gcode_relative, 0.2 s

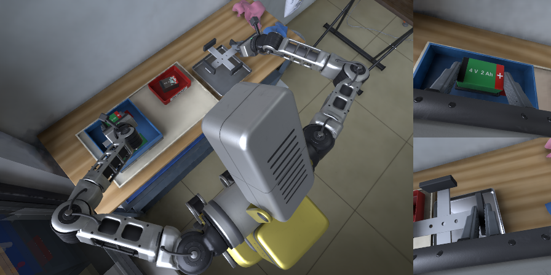R 551 -406 940, 72 6 -69, 8 -100 0, 11. L 594 199 886, 78 7 -62, 8 -100 -1, 76. Base. Camera 112 178 1746, 22 -25 -94, -63 -78 6

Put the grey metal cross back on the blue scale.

T1 G91 G1 X0.0 Y0.0 Z0.0 A0.0 B0.0 C0.0 S0.0
T2 G91 G1 X0.0 Y-0.1 Z-7.4 A0.0 B0.0 C0.0 S65.7
